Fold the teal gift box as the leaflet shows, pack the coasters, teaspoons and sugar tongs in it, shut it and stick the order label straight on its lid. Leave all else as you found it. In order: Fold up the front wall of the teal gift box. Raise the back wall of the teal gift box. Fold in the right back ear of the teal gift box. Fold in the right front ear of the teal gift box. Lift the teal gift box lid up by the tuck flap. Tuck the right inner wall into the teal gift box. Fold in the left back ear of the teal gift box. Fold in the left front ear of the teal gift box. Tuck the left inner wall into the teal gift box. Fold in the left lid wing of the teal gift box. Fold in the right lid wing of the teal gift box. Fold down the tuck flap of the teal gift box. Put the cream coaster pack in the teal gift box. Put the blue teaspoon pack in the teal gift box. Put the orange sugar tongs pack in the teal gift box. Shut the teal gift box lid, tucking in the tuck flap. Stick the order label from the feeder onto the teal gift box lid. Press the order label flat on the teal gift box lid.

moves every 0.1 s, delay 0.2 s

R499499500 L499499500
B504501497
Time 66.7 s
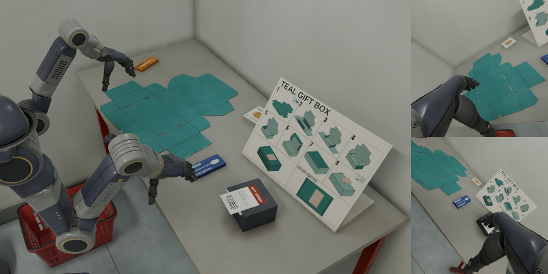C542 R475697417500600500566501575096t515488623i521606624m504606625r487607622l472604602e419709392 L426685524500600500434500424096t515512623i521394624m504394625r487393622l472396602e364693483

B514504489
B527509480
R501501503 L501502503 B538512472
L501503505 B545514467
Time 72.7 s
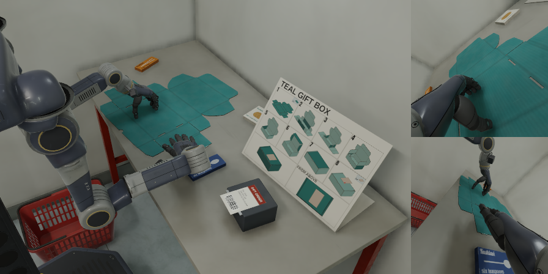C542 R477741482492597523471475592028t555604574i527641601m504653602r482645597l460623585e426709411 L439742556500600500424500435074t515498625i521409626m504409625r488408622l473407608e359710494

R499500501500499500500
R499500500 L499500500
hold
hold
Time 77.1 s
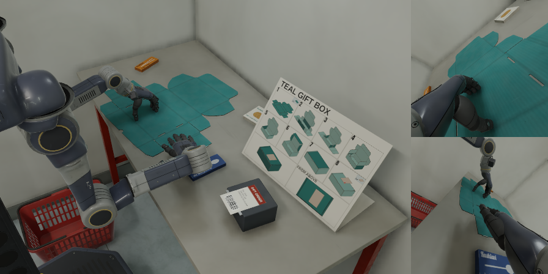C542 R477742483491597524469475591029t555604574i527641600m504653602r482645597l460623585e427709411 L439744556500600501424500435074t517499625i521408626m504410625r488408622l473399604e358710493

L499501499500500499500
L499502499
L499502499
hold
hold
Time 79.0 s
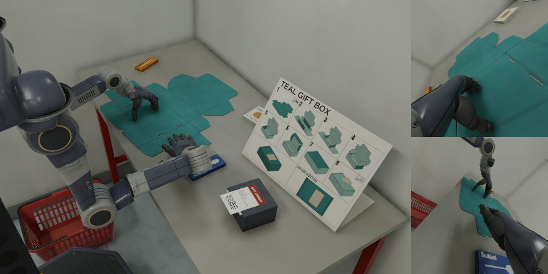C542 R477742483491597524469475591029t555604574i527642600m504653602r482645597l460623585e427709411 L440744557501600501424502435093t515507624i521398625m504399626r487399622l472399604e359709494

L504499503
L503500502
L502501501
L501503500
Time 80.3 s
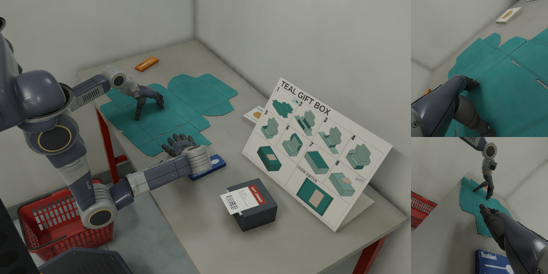C542 R477742483491597524469475591028t555604574i526641600m504653602r482645597l460623585e427709411 L442745559502600502424503435096t515513623i521395625m504394625r487393622l471396602e361709495

L498504499t501499500
L497504498
L495504497500501501500
L492504496
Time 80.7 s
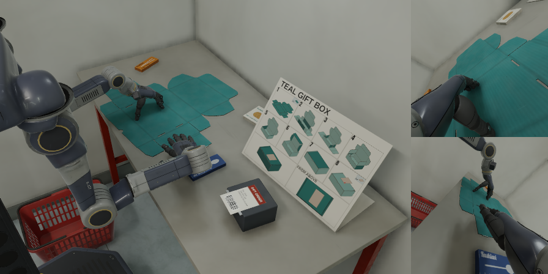C542 R477742483491597524469475591028t555604574i526641600m504653602r482645597l460623585e427709411 L442745559503600503424504436096t515512623i521395625m504393625r487393622l471396602e360709495

L489504494500501500500
L487504492500502500500
L486504491500502500500
L485504491500502500500t499502499
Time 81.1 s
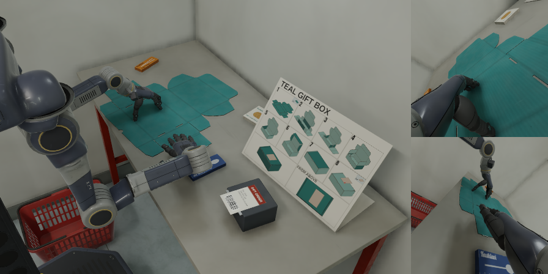C542 R477742483491597524469475591028t555604574i526641600m504653602r482645597l460623585e427709411 L439745557502600503422503437096t516510623i521395625m504393625r487393622l471396602e357710493

L485504491500502500500
L485504491500502500500
L485504492500502500500t499501499m500501500
L486504492500502500500t499499500
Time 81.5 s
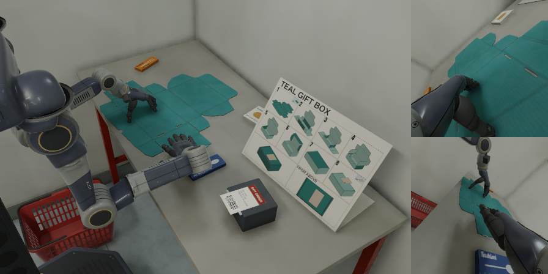C542 R477742483491597524469475591028t555604574i526641600m504653602r482645597l460623585e427709411 L434745554502600502421503439096t516511623i521395625m504393625r487393622l471396602e353710489

L486504492500502500500t500497501m500502500
L485505493500502500500m500501500
L484505492500502500500
L484505491501502500500
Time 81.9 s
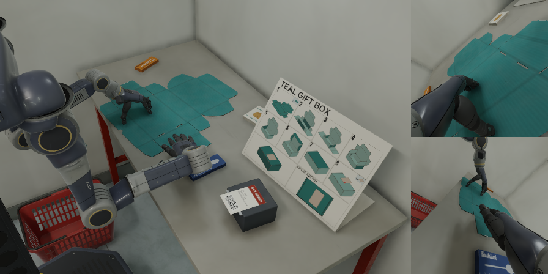C542 R477742483491597524469475591028t555604574i526641600m504653602r482645597l460623585e427709411 L429744551502600502419503441096t516507624i521395625m504394625r487393622l471396602e349710486

L485505491501503499500
L485506492t498503499m500499500
L485506492500502500500
L485506491500502500500
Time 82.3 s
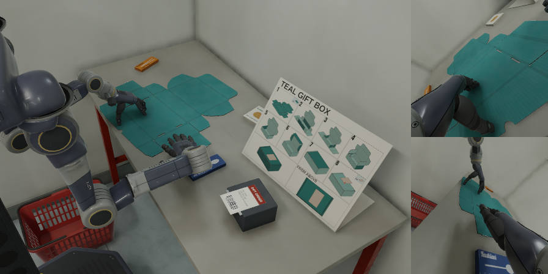C542 R477742483491597524469475591029t555604574i526641600m504653602r482645597l460623585e427709411 L424744548503600502417503444095t516505624i521395625m504394625r487393622l471396602e345710482

L485505491501502499500
L485505491501502499500
L485505492500502500500
L486505493500502500500t500502500
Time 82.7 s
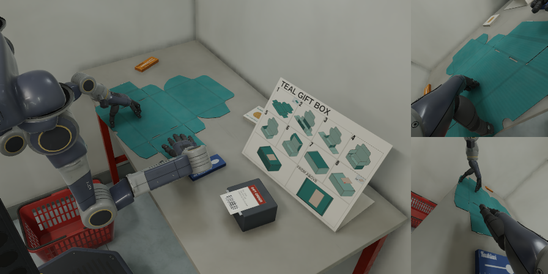C542 R477742483491597524469475591029t555604574i526641600m504653602r482645597l460623585e427709411 L419744545502600502416503446096t515506624i521395625m504393625r487393622l471396602e341709477

L488505494501502499500
L490505494
L492505495500501500500t500502499m500501500
L494505497t501502499
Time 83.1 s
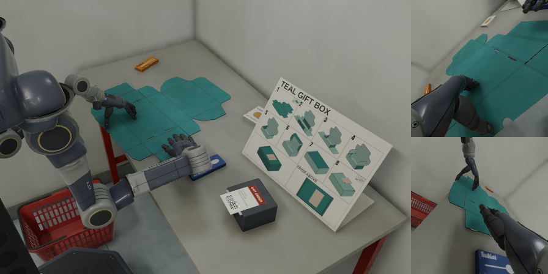C542 R477742483491597524469475591029t555604574i526641600m504653602r482645597l460623585e427709411 L414744542503600502415503448096t515506624i521395625m504392625r487393622l471396602e338708474

hold
Lt501501501m500503501
hold
Lt501501500
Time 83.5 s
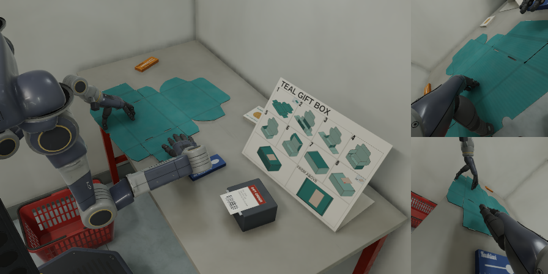C542 R477742483491597524469475591029t555604574i526641600m504653602r482645597l460623585e427709411 L414744542503600502414503448096t515506623i521395625m504392625r487393622l471396602e338708474

Lt501503499m500503501
hold
Lm500504501
hold
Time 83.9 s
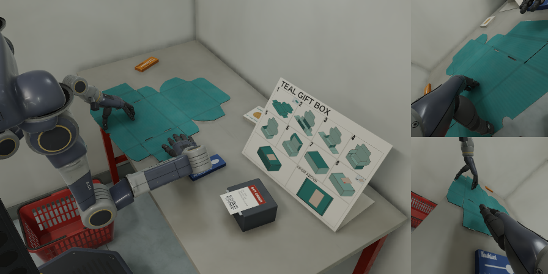C542 R477742483491597524469475591029t555604574i526641600m504653602r482645597l460623585e427709411 L414744542503600503414504449096t516506624i521395625m504392625r487393622l471396602e338708474

Lm499504501
hold
Lm499504501
hold
Lm500504500
hold
hold
hold
Lm500503501
hold
hold
hold
Lm500502501
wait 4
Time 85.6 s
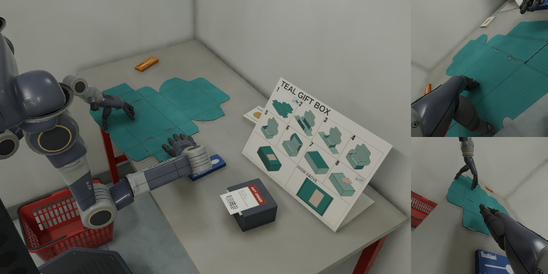C542 R477742483491597524469475591029t555604574i527642600m504653602r482645597l460623585e427709411 L414744542503600502414504448096t516507624i521395625m504394625r487393622l471396602e338708473

hold
Lm500501500
hold
hold
hold
hold
hold
Lm500501500
hold
hold
hold
Lm500500501
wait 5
Ri500501499
hold
Ri500501498
hold
Lm500499499
Ri500501499
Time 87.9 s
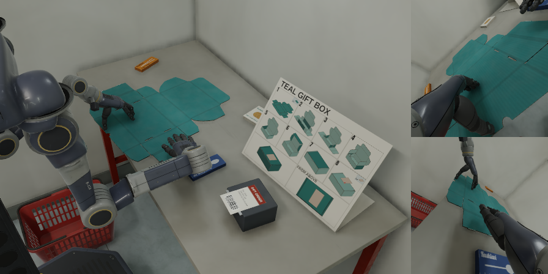C542 R477742483491597524469475591029t555604574i526641600m504653602r482645597l460623585e427709411 L414744542503600503414504448096t516507624i521395625m504394626r487393622l471396602e338708473

Ri500501499
hold
Ri500502497
Ri500502497
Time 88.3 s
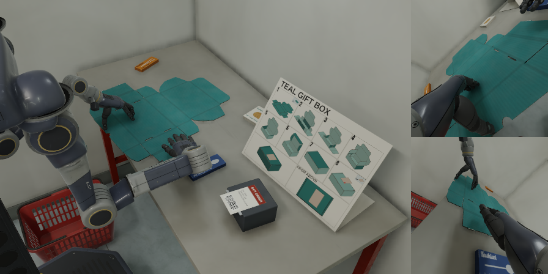C542 R477742483491597524469475591029t555604574i526641600m504653602r482645597l460623585e427709411 L414745542503600502414503448096t516507624i521395625m504394625r487393622l471396602e338708474

Ri500501498 Lm500500501
Ri500503496
hold
Ri501503496 Lt500501499
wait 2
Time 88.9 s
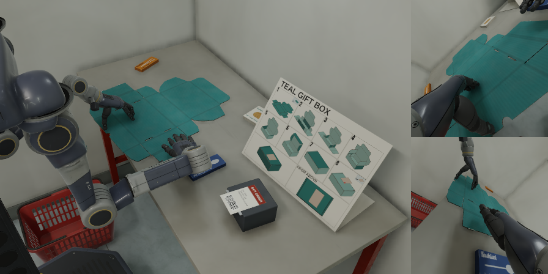C542 R477742483491597524469475591028t555604574i526641600m504653602r482645597l460623585e427709411 L414744542503600503414504448096t516507623i521395625m504394625r487393622l471396602e338708473

Ri500503496
hold
hold
hold
Lm500499500
hold
Lt501501500
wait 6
L498503499
L498501499
L499498500
L502495502
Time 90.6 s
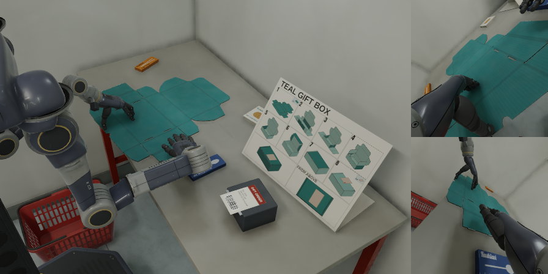C542 R477742483491597524469475591028t555604574i526641600m504653602r482645597l460623585e427709411 L414744542503600502414503448096t516507623i521395625m504393625r487393622l471396602e338708473

L510494507500498500500t499502501m500501500
L517496511500497500500t499504501
L521500513499496500500t499503500
L523502514499496501500
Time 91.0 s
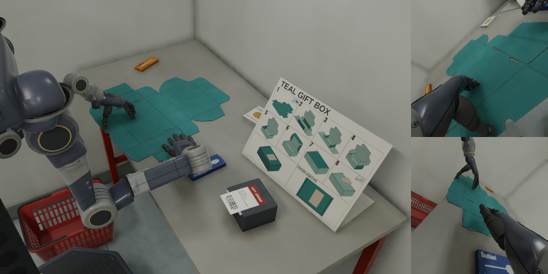C542 R477742483491597524469475591028t555604574i526641600m504653602r482645597l460623585e427709411 L417743544502600502415503447096t516510623i521395625m504393625r487393622l471396602e342709478

L523501514500496501500
L522500514500496500500
L521501513499497500500
L519501512500497500500
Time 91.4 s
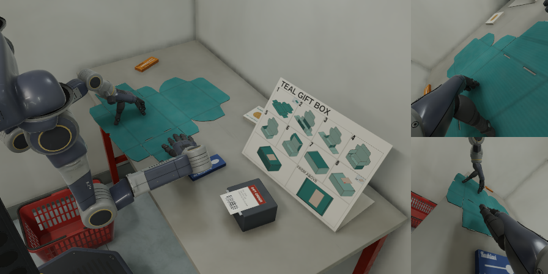C542 R477742483491597524469475591028t555604574i526641600m504653602r482645597l460623585e427709411 L427744551501600501419501442096t515512623i521395625m504394625r487393622l471396602e350710486

L514500509500497500500
L509499506
hold
hold
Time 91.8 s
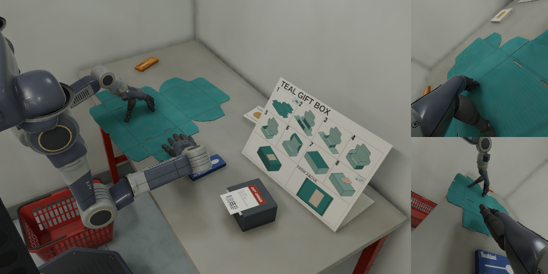C542 R477742483491597524469475591028t555604574i526641600m504653602r482645597l460623585e427709411 L434744556500600500421500438096t515512623i521395625m504394625r487393622l471396602e356710492

L499500500
hold
hold
Lt500503499i500495498m500498499
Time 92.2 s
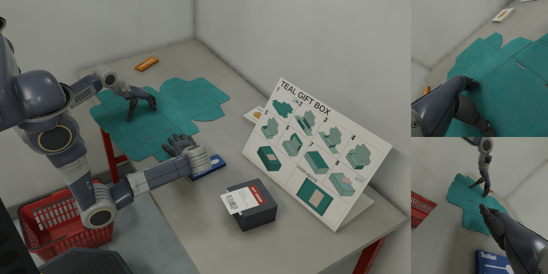C542 R477742483491597524469475591029t555604574i526641600m504653602r482645597l460623585e427709411 L435744556500600500421500438096t515512623i521395625m504394625r487393622l471396602e356710492

Lt499511495i500486493m500491495r500495497l500498499
Lt498518490i500480488m500487492r500488493l500493495
Lt501520486i500480486m500481486r500480486l499485488
Lt501515488i500485487m500487490r500485489l498484485
Lt500508492i500494492m500489491l499488489
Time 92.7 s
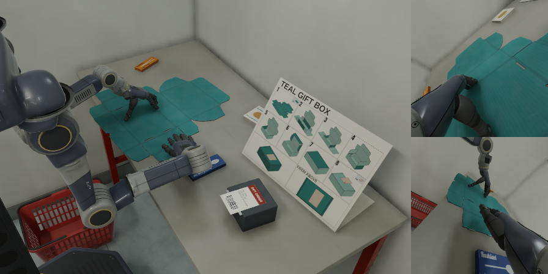C542 R477742483491597524469475591029t555604574i526641600m504653602r482645597l460623585e427709411 L435744556500600500421500438096t515531612i521376614m504377614r487378612l471386595e356710492

Lt498503497i500496495r500494494
Lt499501499r500495496l499496495
Li503503504m500506508r498504505l499497496
Li505495498m500505508r497502504
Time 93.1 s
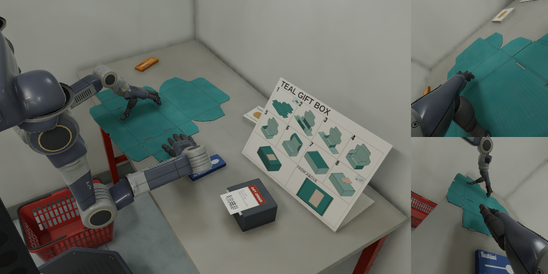C542 R477742483491597524469475591029t555604574i526641600m504653602r482645597l460623585e427709411 L435744556500600500421500438096t514536607i521371607m504370608r487370605l470378587e356710492

Li504494497r497500502
Lt501500499i502491493m500497501r498495498l500499499
Li501493495m500495500r499495498
Li501495496m500495500r500495498
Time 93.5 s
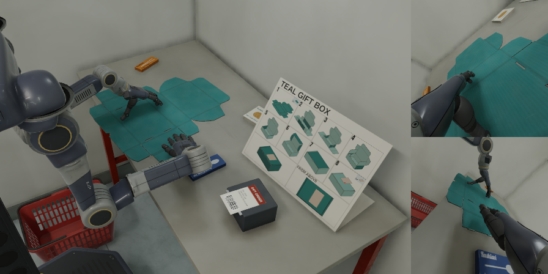C542 R477742483491597524469475591029t555604574i526641600m504653602r482645597l460623585e427709411 L435744556500600500421500438096t515536606i525365605m504374616r484371608l469375583e356710492

Lm500495499r500495498
Li500499499m500494498r500495497
Li500496496m500494498r499495496
Lm500494498r499496497
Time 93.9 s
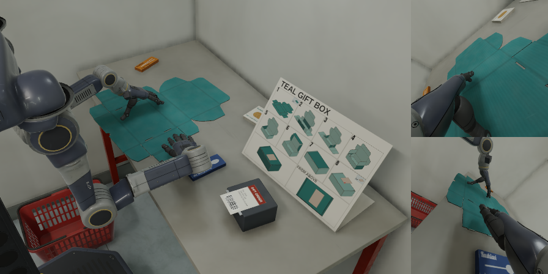C542 R477742483491597524469475591029t555604574i526641600m504653602r482645597l460623585e427709411 L435744556500600500421500438096t515536606i526362603m504366615r484364605l469375583e356710492

Li500499498m500495497
Lm501494497
Li500499499m501495497
Li500497496m500496497
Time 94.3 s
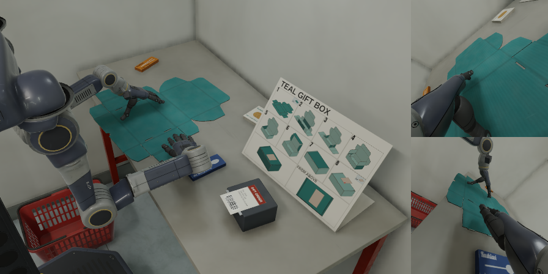C542 R477742483491597524469475591029t555604574i526641600m504653602r482645597l460623585e427709411 L435744556500600500421500438096t515536606i526360602m504358611r483360602l469375583e356710492

L502501497i500497496m500497498
L505503495501500500500i500499499
L504506496502500499500i500498497
L502507498
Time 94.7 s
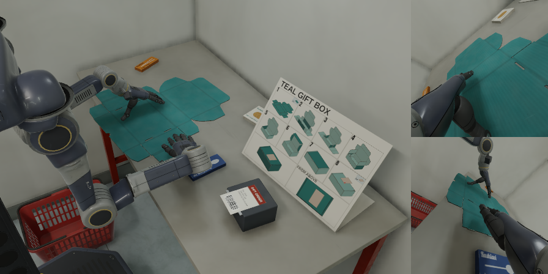C542 R477742483491597524469475591029t555604574i526641600m504653602r482645597l460623585e427709411 L436745556501600500421501438096t515536606i526360601m504353608r483360602l469375583e356710492

L501507499i500499498
L501505500i501498497
L500504500501500499500
L499503500
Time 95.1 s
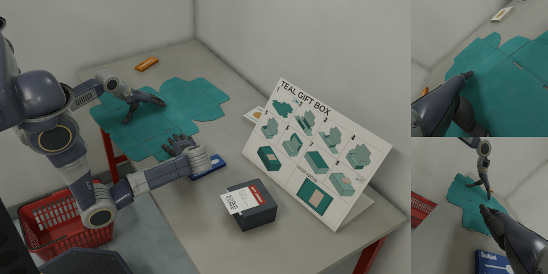C542 R477742483491597524469475591029t555604574i526641600m504653602r482645597l460623585e427709411 L437748555501600502421502438096t515536606i526361602m504353608r483360602l469375583e355710491

L499503500
hold
hold
L499501499499500500500t500499501
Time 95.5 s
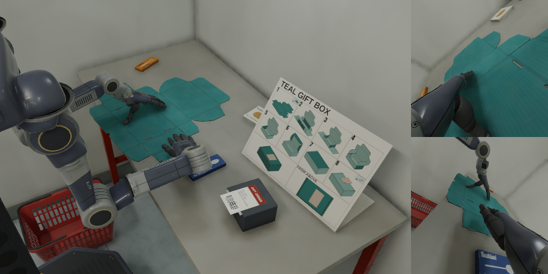C542 R477742483491597524469475591029t555604574i526641600m504653602r482645597l460623585e427709411 L437749556502600502421503438096t515537605i526361602m504353608r483360602l469375583e355710491

L499502500499500501500
hold
Ri500500499 L499502500500500501500
Lm499502502
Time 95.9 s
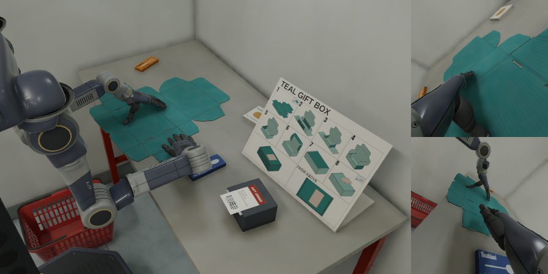C542 R477742483491597524469475591029t555604574i526641600m504653602r482645597l460623585e427709411 L437749556501600501421501438096t516537605i526361602m505353608r483360602l469375583e356710491

L499502499
Ri500501499 L496502497m498503503
Ri501504495 L493502496499501500500m498504504
L491502495m498505505
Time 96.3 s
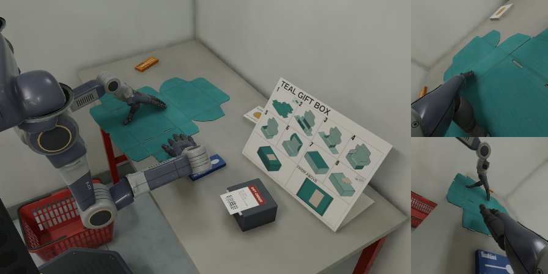C542 R477742483491597524469475591028t555604574i526639602m504653602r482645597l460623585e427709411 L437749555500600501421501438096t516537605i526361602m504352607r483360602l469375583e355710491

L489502494500502501500m501501501
Ri500503496 L489502493500502501500m503502501
L489502493m504503501
L489502494499502500500m504505503
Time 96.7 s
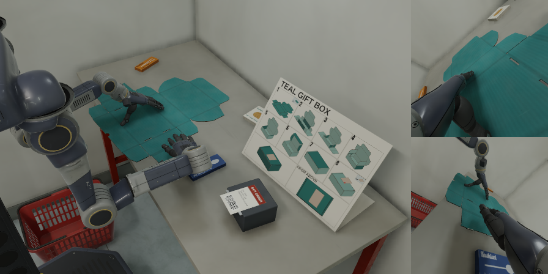C542 R477742483491597524469475591028t555604574i527640601m504653602r482645597l460623585e427709411 L433749553500600501420501440096t515537606i526361602m504352607r483360602l469375583e353710489

L489502493m502505504
L489502493500502500500m500505505
L489502493500502501500
L489501493499502501500
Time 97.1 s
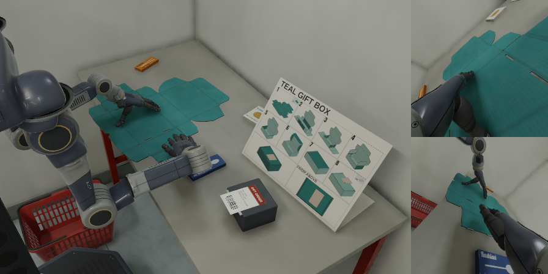C542 R477742483491597524469475591028t555604574i526640601m504653602r482645597l460623585e427709411 L430749551501600501418501442096t515537606i526361602m507354608r483360602l469375583e350710486

L489501493499502500500
L489501493500502500500m496499500
L488502492500502501500m494499500
L489502493m494499500
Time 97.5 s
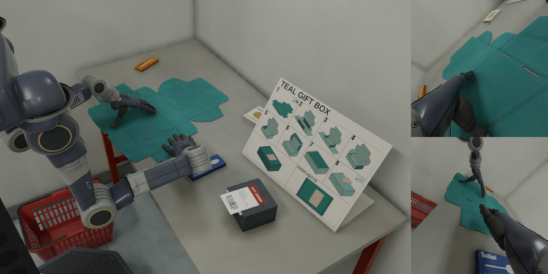C542 R477742483491597524469475591028t555604574i526640601m504653602r482645597l460623585e427709411 L425749548500600501417501445096t515536606i526361602m504352608r483360602l469375583e346710483

L489501494500502500500m496502502
L489501494500502500500m500504504
L490501495500502500500m505505504
L491501495
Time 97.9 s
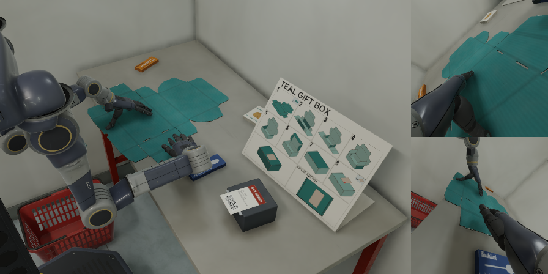C542 R477742483491597524469475591028t555604574i526640601m504653602r482645597l460623585e427709411 L421749545500600501415501447096t515536606i526361602m500352607r483360602l469375583e343710480

L493502496
L495502497499501500500
Lm500501500
Lm501501501
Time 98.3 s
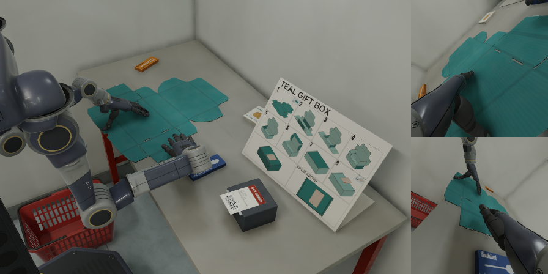C542 R477742483491597524469475591028t555604574i526640601m504653602r482645597l460623585e427709411 L419749544501600501415501448096t515536606i526361602m504353608r483360602l469375583e342709478

L498502499500500501500
Lm501502503
Lm501504504
L498501499m501506505
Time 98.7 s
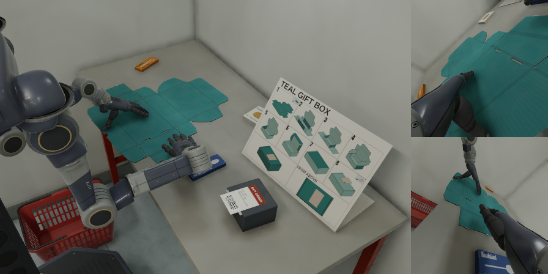C542 R477742483491597524469475591028t555604574i526640601m504653602r482645597l460623585e427709411 L419749544500600501415500448096t515536606i526360602m504352607r483360602l469375583e342709478

L498500499
L499499499
L499496499m499500500
L500492500
L505491503500499500500m499498498
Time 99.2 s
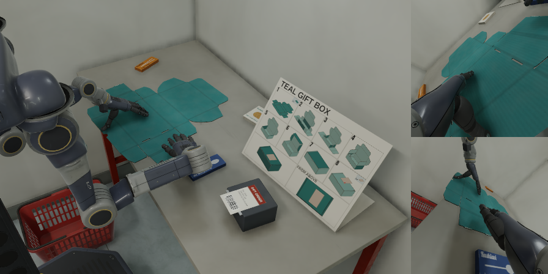C542 R477742483491597524469475591028t555604574i526640601m504653602r482645597l460623585e427709411 L419748544500600501414500448096t515536606i526360602m505354609r483360602l469375583e342709478

L499502499500500500500m500499499
hold
hold
hold
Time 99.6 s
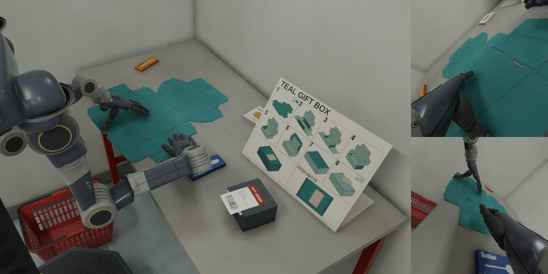C542 R477742483491597524469475591028t555604574i526640601m504653602r482645597l460623585e427709411 L419748544500600500414500448096t515536606i526360602m504353608r483360602l469375583e342709478

hold
L500499500
L501498501
L503495503
L506494506500499500500
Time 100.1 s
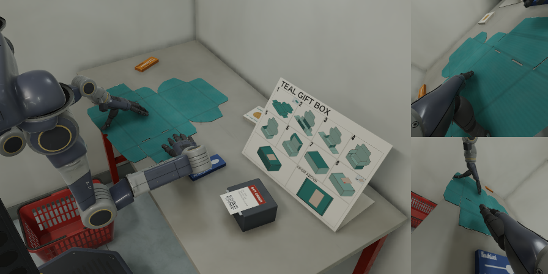C542 R477742483491597524469475591028t555604574i526641601m504653602r482645597l460623585e427709411 L419748544500600501414500448096t515536606i526360602m504353608r483360602l469375583e342709478

L512495509500497500500
L517497511500496500500
L519498512500496499500
L520499512500496499500
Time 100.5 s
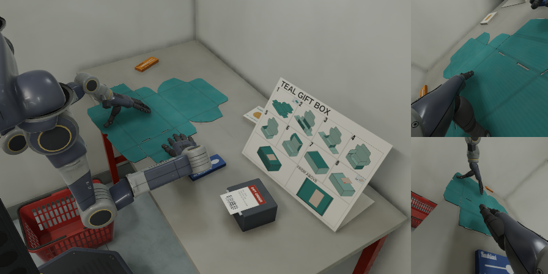C542 R477742483491597524469475591028t555604574i526641601m504653602r482645597l460623585e427709411 L423746548500600500416500446096t515536606i526360602m504353608r483360602l469375583e347710483

L520500511501496500500
L518500510501496500500
L512502507500497499500
L506505504500498499500
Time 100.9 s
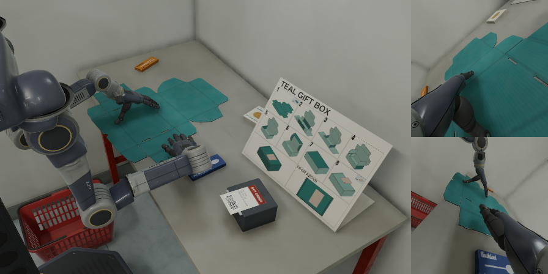C542 R477742483491597524469475591028t555604574i526641601m504653602r482645597l460623585e427709411 L432746553500600501419500441096t515536606i526360602m504353608r483360602l469375583e353710489

L501507501
L500506499
L499505499
hold
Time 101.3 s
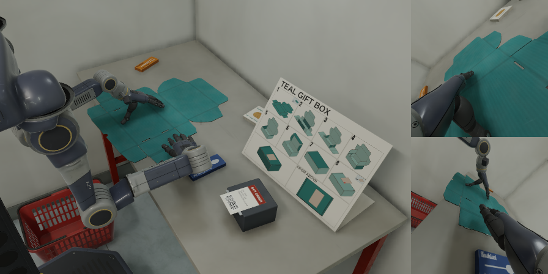C542 R477742483491597524469475591028t555604574i526641601m504653602r482645597l460623585e427709411 L435749555501600500421501439096t515536606i526360602m504353608r483360602l469375583e354710490

Lm500501501
L499502500m501502502
Lm501502503
Lm501503503
hold
L499503499m500503503
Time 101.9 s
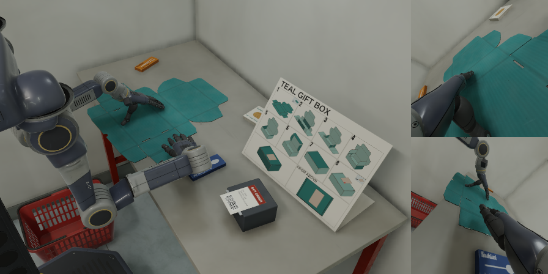C542 R477742483491597524469475591028t555604574i526641600m504653602r482645597l460623585e427709411 L435749555501600501421502439096t516537605i526360602m505353609r483360602l469375583e354710490

L499504499
L498505499
L498506499
Lm500500499
Lm500498496
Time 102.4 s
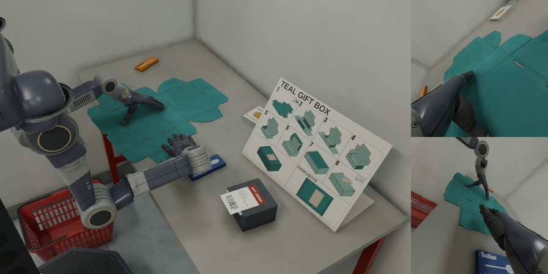C542 R477742483491597524469475591028t555604574i526641600m504653602r482645597l460623585e427709411 L435749555502600501421502439096t515537605i526360602m504353609r483360602l469375583e354710490

L498506499m500497495
L497506498m500499498
L495505497500501500500m499502502
L493505496m499505506
L492506495
